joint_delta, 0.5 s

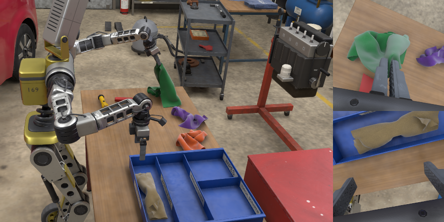R joints 68 89 -57 107 93 -101 19, 348 -450 232, -1 0 -100, 0 -100 0, 110. L joints 81 51 -64 80 64 -85 35, 601 353 263, 46 8 -89, 18 -98 0, 5. Torso joints 432. Base. Camera 89 -1706 1130, 24 84 -49, 97 -23 7

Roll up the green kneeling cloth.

R499501499500500502500500 L574497513527529439487502
